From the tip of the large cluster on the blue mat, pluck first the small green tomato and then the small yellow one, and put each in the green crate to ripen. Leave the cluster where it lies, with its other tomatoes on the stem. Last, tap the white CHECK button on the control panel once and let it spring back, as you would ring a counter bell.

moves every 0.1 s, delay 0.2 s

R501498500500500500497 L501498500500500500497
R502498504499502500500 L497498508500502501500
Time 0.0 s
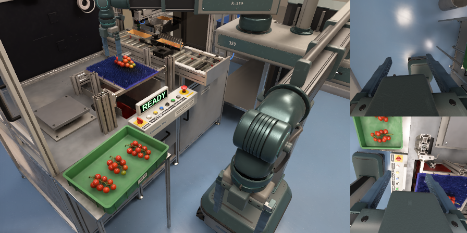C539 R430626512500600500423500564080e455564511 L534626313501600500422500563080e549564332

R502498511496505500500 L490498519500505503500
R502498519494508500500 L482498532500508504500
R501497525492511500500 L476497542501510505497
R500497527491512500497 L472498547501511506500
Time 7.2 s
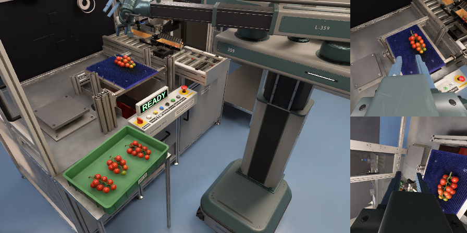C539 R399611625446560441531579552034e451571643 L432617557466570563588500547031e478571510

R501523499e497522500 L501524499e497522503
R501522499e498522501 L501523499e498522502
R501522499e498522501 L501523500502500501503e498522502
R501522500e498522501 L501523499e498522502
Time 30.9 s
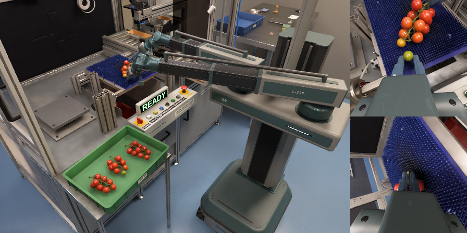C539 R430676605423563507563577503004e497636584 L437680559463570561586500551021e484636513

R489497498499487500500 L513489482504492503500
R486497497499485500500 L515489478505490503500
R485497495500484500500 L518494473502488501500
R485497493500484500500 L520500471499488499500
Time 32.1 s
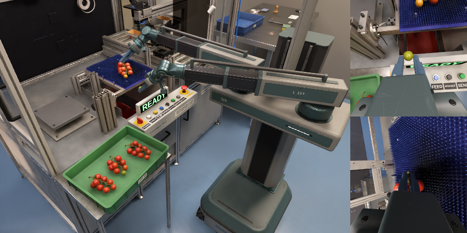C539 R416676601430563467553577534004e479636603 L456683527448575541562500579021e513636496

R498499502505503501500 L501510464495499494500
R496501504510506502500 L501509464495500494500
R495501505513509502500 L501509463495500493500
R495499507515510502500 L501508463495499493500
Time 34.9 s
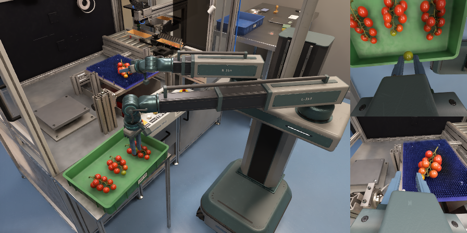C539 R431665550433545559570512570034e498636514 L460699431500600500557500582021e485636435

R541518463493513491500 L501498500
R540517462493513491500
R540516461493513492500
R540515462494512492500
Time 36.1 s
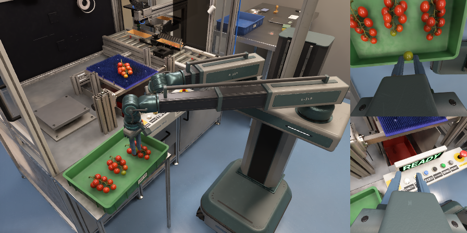C539 R467680515473570566592500538034e508636482 L460699431500600500557500582021e485636435

hold
R502498500
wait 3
R501499500 L502500500
R501504500e500506500 L502504500e501506500
R502511500e500512500 L501510500e500512500
R502517500e500518500 L501517500e500518500
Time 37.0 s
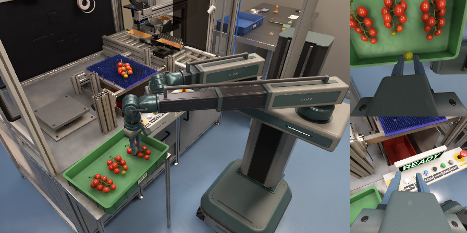C539 R467680515473570567592500538034e508636481 L460699431500600500557500582021e485636435

R501523500e499521501 L501523500e500521500
R501528500e498522503 L501528500e500522500
R501525500e499522502 L501526500e500522500
R502524500e500522500 L502526500e500522500
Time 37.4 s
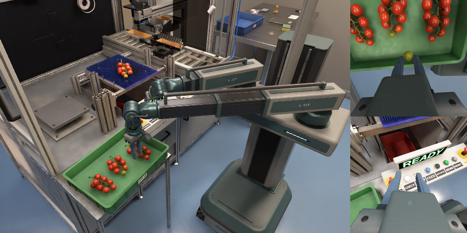C539 R467689515473570566592500538034e508643482 L460708431500600500557500582021e485643435

R502524500e500522500 L502527500e501522500
R501523500e499522500 L501527500e500522500
R501524500e499522500 L501527500e500522500
R502524500e499522500 L501527500e500522500
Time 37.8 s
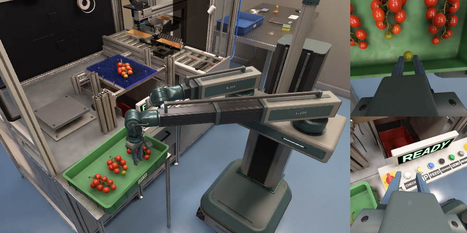C539 R467699515473571565592500538034e508653482 L460718431500600500557500582021e485653435

R502523500e500522500 L501527500e500522500
R501521500e500522499 L501524500e500522500
R501515500e500520497 L501519500e500520500
R501507500e500511498 Le500511500
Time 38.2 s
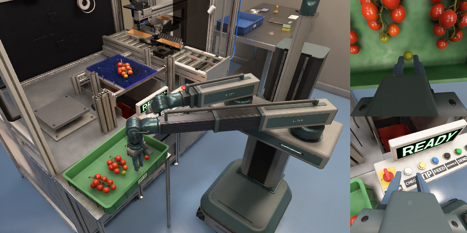C539 R467709515473571565592500538034e508663482 L460728431500600500557500582021e485663435

L501501500
hold
hold
hold
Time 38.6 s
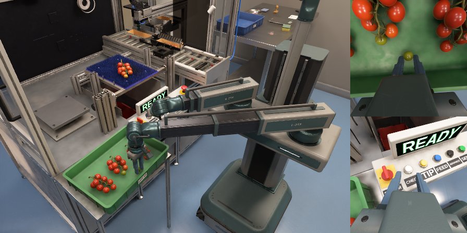C539 R467713515473570566592500538034e508669482 L460732431500600500557500582021e485669435

L501499500500500500515
L501499500500500500512
hold
hold
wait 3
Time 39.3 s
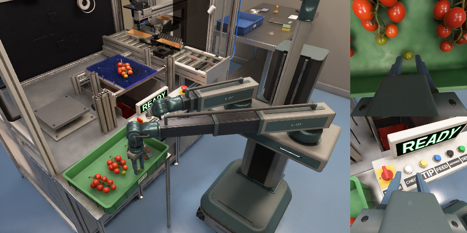C539 R467712515473570566592500538034e508669482 L460731431500600500557500582033e485669435

hold
L501498500
R501494500e500496499 L501494500e501496500
R501486500e500488499 L502487500e501488500
R502479500e500482499 L502479500e501482500
R502473500e500478498 L501473500e501478500
R501469500e501477497 L501469500e500477500
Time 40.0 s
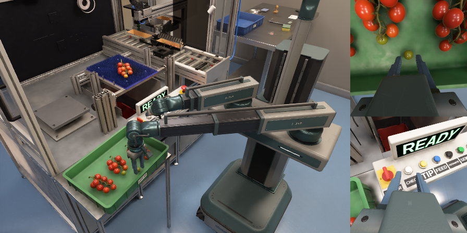C539 R467710515473570567592500538034e508666482 L460729431500600500557500582033e485666435

R501470500e500478497 L501469500e501478500
R502472500e500478498 L501469500e501478500
R502474500e500478499 L501470500e501478500
R501473500e499478499 L501469500e501478500
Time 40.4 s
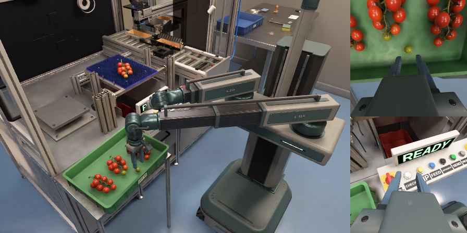C539 R467701515472568568592500538034e508656481 L460721431500600500557500582033e485656435

R501473500e499478499 L501470500e501478500
R501474500e499478499 L502470500e501478500
R501475500e499478500 L502471500e501478500
R501479500e499478501 L501476500e501478500
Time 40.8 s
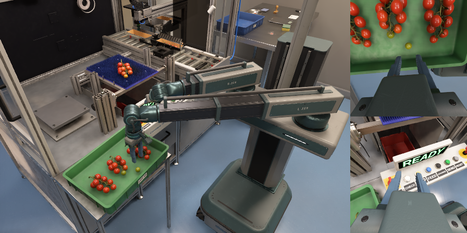C539 R467689515472568568592500538034e508646481 L460709431500600500557500582033e485646435

R502485500e499484501 L501483500e500484500
hold
hold
R492496510502498502500 L501499500
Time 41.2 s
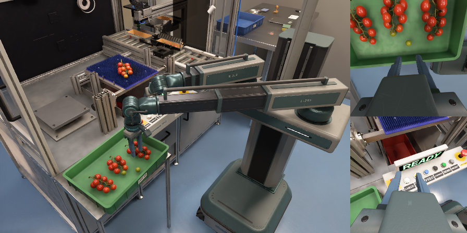C539 R467681515473570566592500538034e508637482 L460700431500600500557500582033e485637435

R481491521503495504500
R473487531504492506500
R467484536505489508500
R465482538506488509500
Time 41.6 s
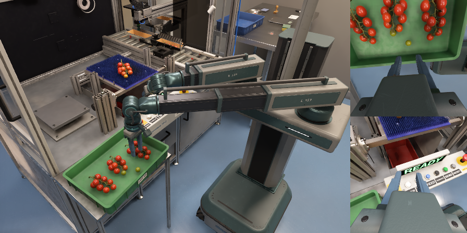C539 R463680519469567567591501541034e507638485 L460700431500600500557500582033e485638435

R464480537507488509500
R464479537507488509500
R463478537507488509500 L501498502500500501500
R464477536507488509500 L500498514502500503500
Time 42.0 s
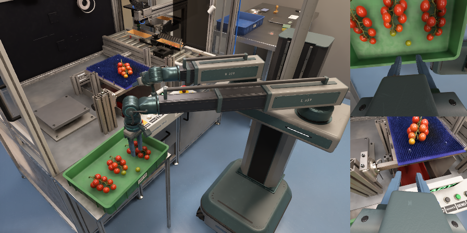C539 R449675533453559566584507554034e504638497 L460700431500600500557500582033e485638435

R466477537506489509500 L500498528504501505500
R470478540505492509500 L500497541505501507500
R475481544503496509500 L499496549506500509500
R482486549500501508500 L499494553507500510500
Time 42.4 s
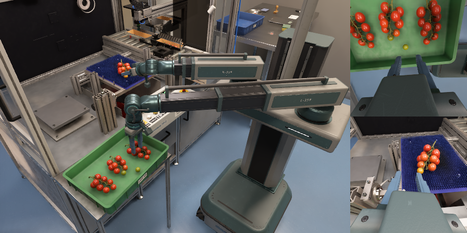C539 R431666551433544560571512570034e498638512 L460700437496600503558500582033e487638439

R489491551497506507500 L499493553508501510500
R493494552496509506500 L499492553508501509500
R493496554495510506500 L499491554508501509500
R494497554495510506500 L499490554508501510500
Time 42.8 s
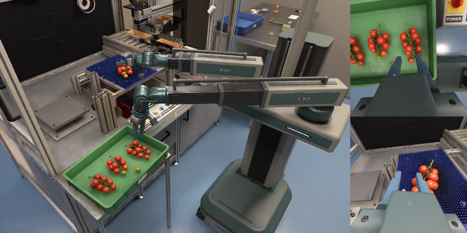C539 R422661572429536561569519569034e491637528 L458699459483598512558500581033e494637453

R495498553494509506500 L500489553507500510500
R494503547491505506500 L500488551507500510500
R493509539487500506500 L500486552508501510500
R493512526485495505500 L501485552508501510500
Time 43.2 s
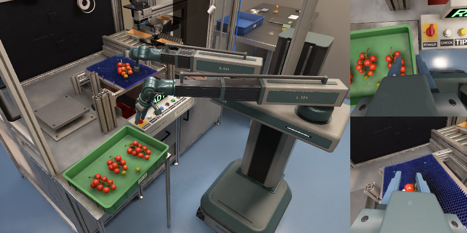C539 R419660595435536567576531557034e483637544 L457696483469592523559500581033e502637467

R495511515485491504500 L501484552508500510500
R496510507486489504500 L501483551508501510500
R497509503485489503500 L500482552508502510500
R497508501485489502500 L498482551508503509500
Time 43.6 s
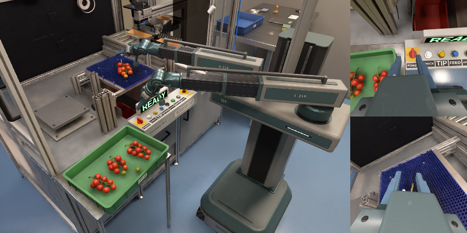C539 R415665607430543557572546552034e482637561 L457691503458585531560500580033e509637481

R498507499485489502500 L495481550508505509500
R498506498484489501500 L489483545507510508500
R499505497484489500500 L484485538506514506500
R499505496484489499500 L480488530505517504500
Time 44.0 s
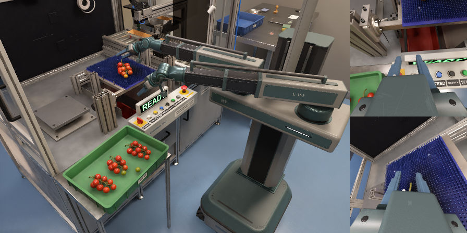C539 R414670609421550535561560552034e485638574 L455685525448574542563499578033e512638494

R500504495485489499500 L481490524504518503500
R501503494485489498500 L482491521504518503500
R502502495484490498500 L483491520504517502500
R503500495484490498500 L480494522502516502500
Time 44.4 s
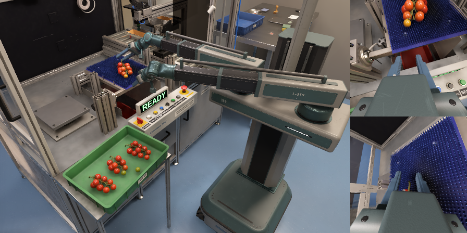C539 R413673608417556506552573544034e485637587 L447679542455566560580499560033e499637498

R505498495485490498500 L477497525500515501500
R505496496487491498500 L478502525498510500500
R505496497490493498500 L481504521497503499500
R503496497495496499500 L490503512498500499500
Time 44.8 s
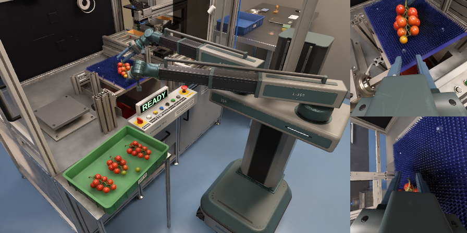C539 R414674606420557481549580534034e483637600 L438677552470563571592500539033e481637501

R502496499
L501498499500500500500
R501497500
hold
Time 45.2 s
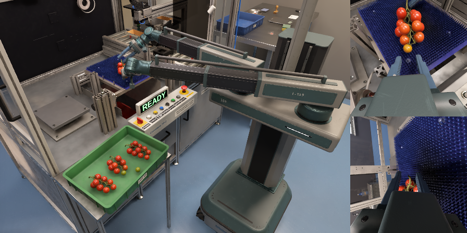C539 R415673605423556470548582530034e482638605 L432679558473566570593500536033e473638507

hold
R500497499500500500500
hold
R500497499
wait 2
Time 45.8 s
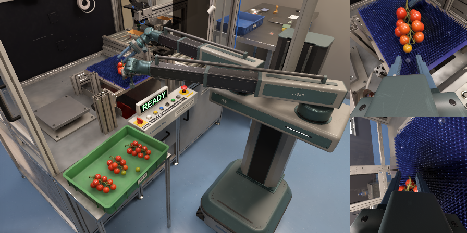C539 R415673605423556470548582530034e482638605 L432679558473566570593500536033e474638507

hold
R501500497500499498500 L498501508498499499500
R502502493500498497500 L496504517496498499500
R502503492500497497500 L496503517
R502502493500497497500 L498501511498499499500
R501501495 L499500508
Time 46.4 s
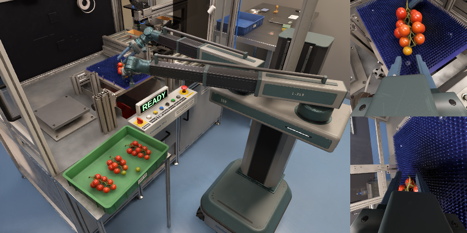C539 R415674603424558469549581531034e481638604 L431681561472568568593500538033e472638512

R501499498500499499500 L499499507499500500500
L499499504499500500500
L499499503
hold
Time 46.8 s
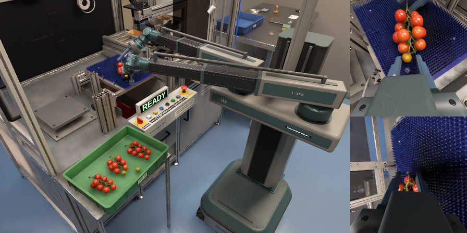C539 R415676601427560467551580532034e480638604 L430682566473570566592500538033e471638517

hold
R501497499500500500472
hold
hold
hold
